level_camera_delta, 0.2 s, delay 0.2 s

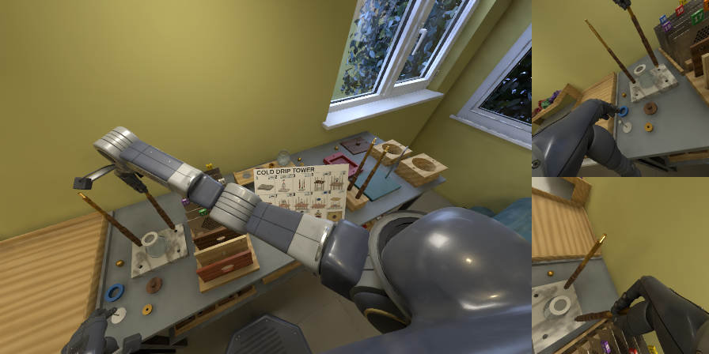R -414 454 386, 10 99 5, -86 6 50, 0, tips 15 36 124, 23 47 125, 6 56 126, -10 43 56, -22 41 51. L -382 608 28, -8 99 10, 67 13 -73, 96, tips 15 12 123, 21 -106 124, 4 -106 125, -13 -107 122, -28 -104 102. Base. Head -26 46. Camera 783, 0 72 70, 100 0 0

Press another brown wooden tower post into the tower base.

R501516499t499509497i500500499m500492496r500500500l501500500 L500500500 B500500500
